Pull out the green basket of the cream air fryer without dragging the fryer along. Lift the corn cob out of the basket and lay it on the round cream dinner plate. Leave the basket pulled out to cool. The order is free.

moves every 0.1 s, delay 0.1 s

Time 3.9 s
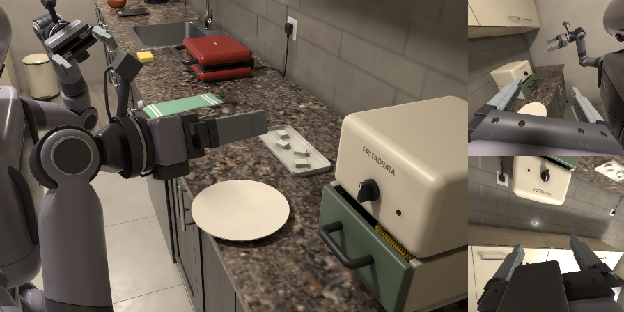C531 R501565374582511557444540573094e460619304 L425571467566509425429541442094e387635530

hold
R502503501498499501500
R505507504496498501500
R510513507492497502500
R515519510488495504500
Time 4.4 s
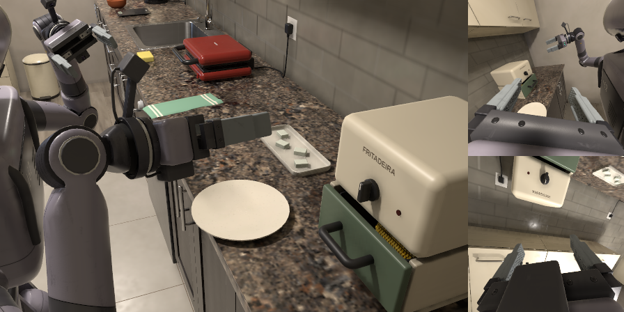C531 R504568376580516558441544568094e460619305 L425571467566509425429541442094e387635530

R517523512486494505500
R518526512485494505500
R519526512484494505500
R519527512484494505491
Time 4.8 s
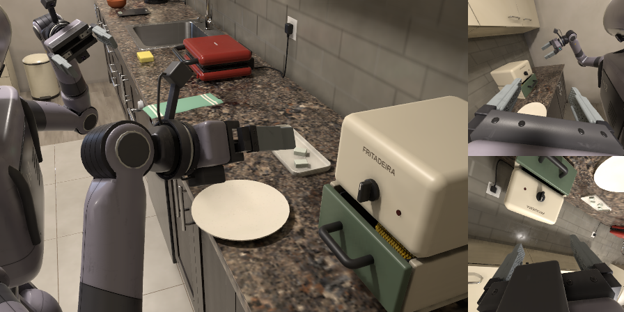C531 R512579381572536559432552551094e463617308 L425571467566509426429541442094e387635530

R519527512484494505500
R519526511484494505482
R518526511485494505500
R518526511485494505491
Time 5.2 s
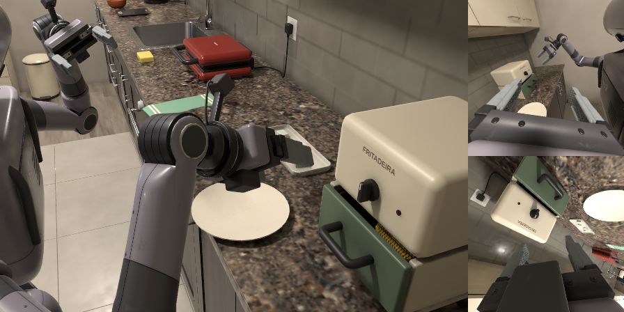C531 R520591386563556555423556531076e468615314 L425571467566509426429541442094e387635530

R518526510484494504500
R518526509484493504491
R517526509485494505500
R516526508485494505491
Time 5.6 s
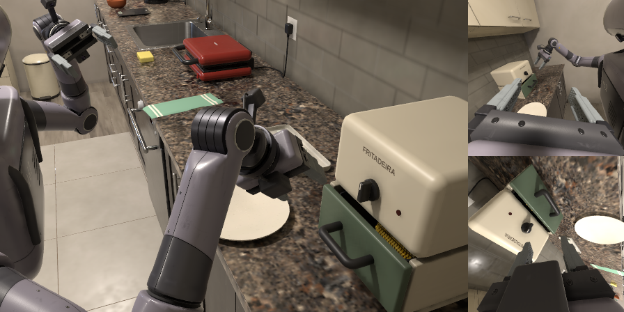C531 R528603391553572545417555509058e472613322 L425571467566509426429541442094e387635530

R516525508484494505500
R515525507484494505491
R514525506485494505500
R514524505485494504500
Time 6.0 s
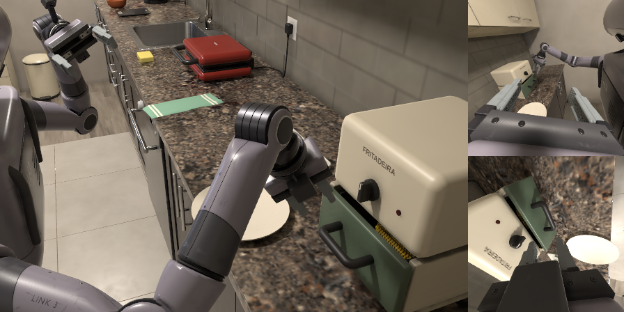C531 R535615394542585530413547487040e476610331 L425571467566509426429541442094e387635530

R513523505485494504500
R511522504485494504500
R508517502488496504500
R505511501492497503500
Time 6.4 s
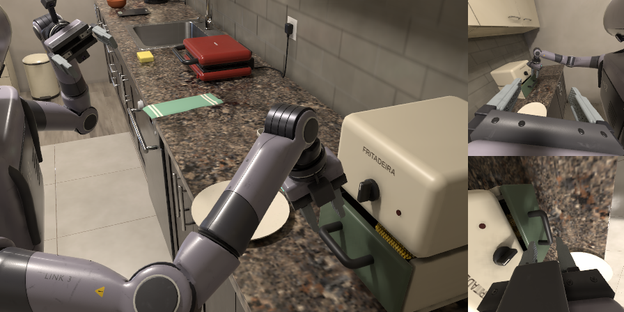C531 R540624395534593514412537471040e478606341 L425572467566509426429541442094e387635530

R503506501495498501500
R502503501
R501501500
R500500500500500500500
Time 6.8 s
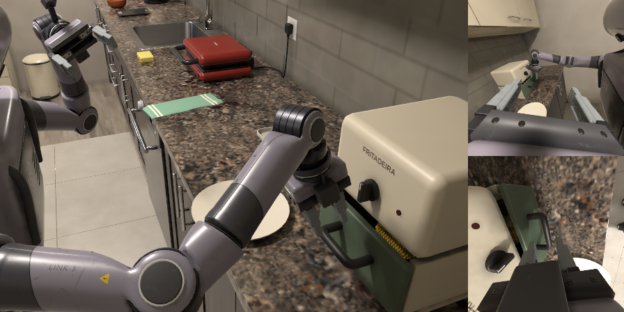C531 R541626396533594511412534467040e478605343 L425571467566509425429541442094e387635530

hold
hold
R502507501
R504516503
R507525505
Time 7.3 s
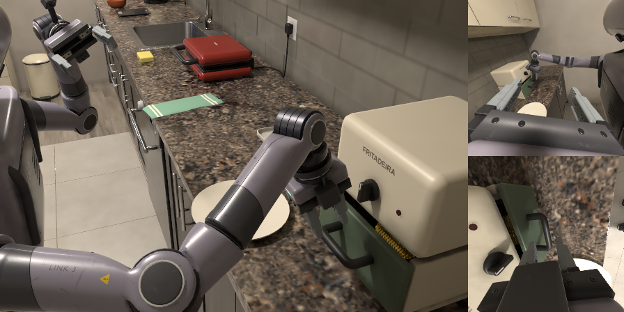C531 R542629396532594511412534467040e478607344 L425571467566509425429541442094e387635530

R509531506
R509531505
R509527503
R508522502
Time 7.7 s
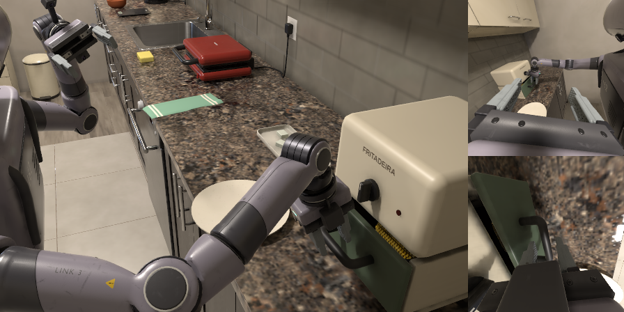C531 R546642398532594510412534467040e478612345 L425571467566509425429541442094e387635530

R506516502500499500476
R502509501
hold
R499500499
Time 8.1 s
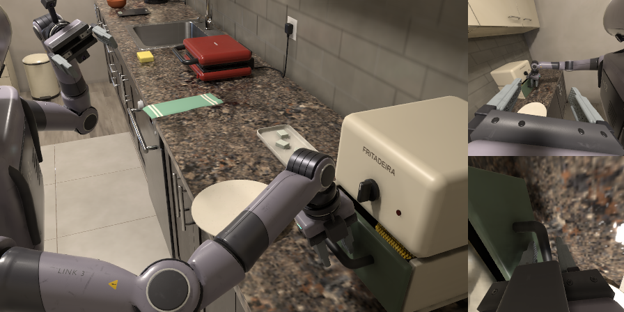C531 R547647399532594511412534466040e478614346 L425571467566509425429541442094e387635530

R498500499e500504500
hold
R496501499
R491501497500501500497
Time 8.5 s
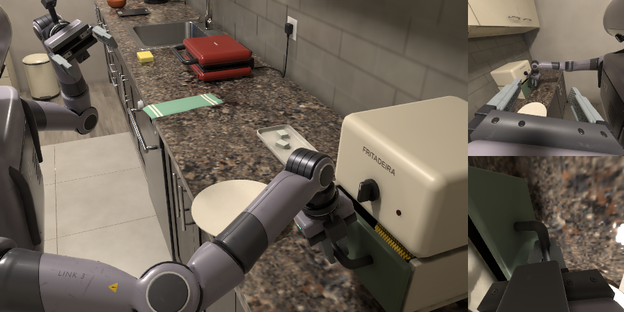C531 R547647398533594511412534466018e478615346 L425572467566509425429541442094e387635530

R485501494
R478502492
R473502490
R467502487
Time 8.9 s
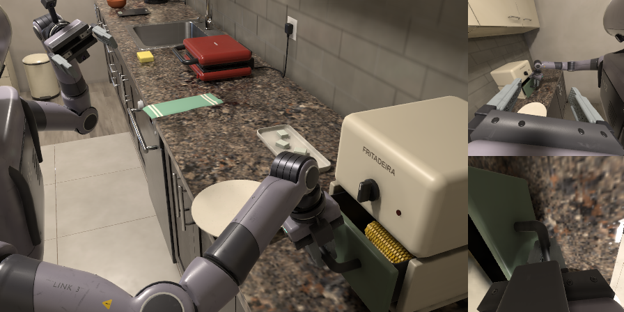C531 R538647395533594511413535467018e476618337 L425571467566509425429541442094e387635530

R463502486
R462502485
R462503485
R461503485
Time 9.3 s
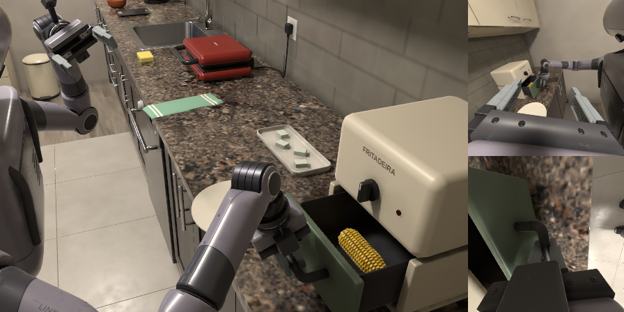C531 R522646389534593511413535467018e471621324 L425571467566509425429541442094e387635530

R462503485
R465503486e488507480
R470503488e490505484
R477503490
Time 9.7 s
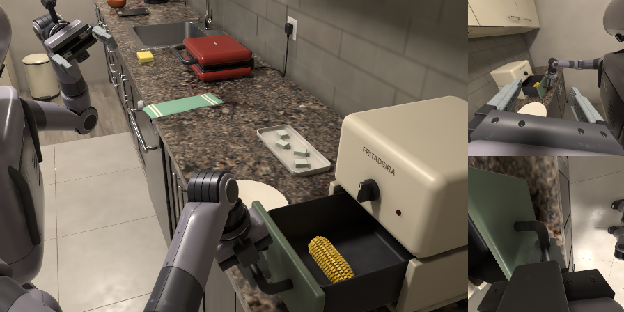C531 R507646383534593511413536467018e466623315 L425572467566509425429541442094e387635530

R484503493499500502522
R492503496
R497503498500501501500
hold
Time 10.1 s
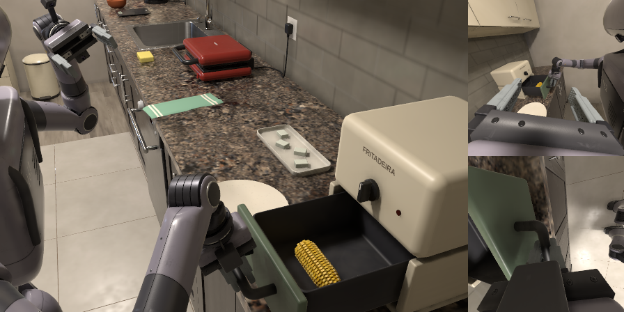C531 R502646382533594511413535466018e465623313 L425571467566509425429541442094e387635530

hold
hold
R500500500
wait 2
R497491499
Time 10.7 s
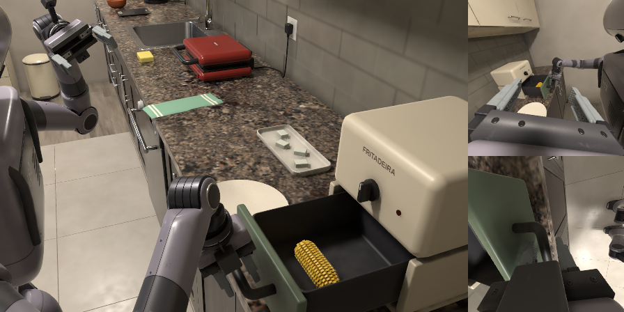C531 R502647382533594511412534467040e465623312 L425571467566509425429541442094e387635530

R494480498e503487499
R492467497499500501500e506472498
R493458498499500502500e508463501
R506458504499500504500e511461510
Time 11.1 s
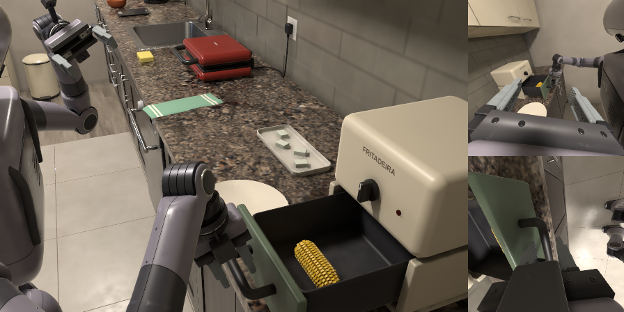C531 R500636381532594510412533467040e467612312 L425571467566509425429541442094e387635530

R522464510498500507512e514463519
R536479517498500507500e514466527 Le499500500
R544492521498500506526e513472532
R548499521499500506500e513483539
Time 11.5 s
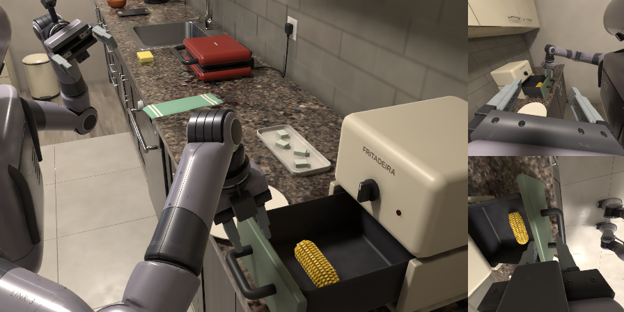C531 R511623386522597507409524466040e473597324 L425572467566509426429541442094e387635530

R548504521499500505500e512491544
R544515520499500504500e509496543
R537523517499500503500e506502539
R524523510
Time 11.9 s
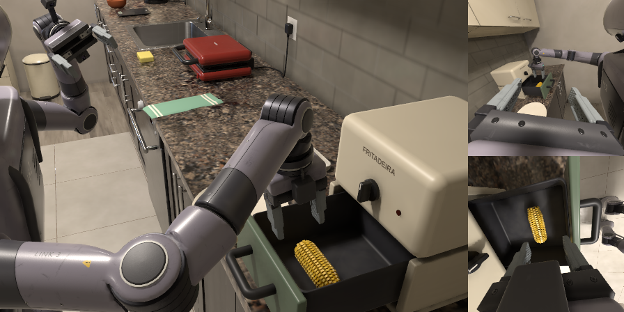C531 R531627395513599506407515466066e478595343 L425571467566509426429541442094e387635530

R511521505
R504514502500500499500
R502506501
R501503500500500500500
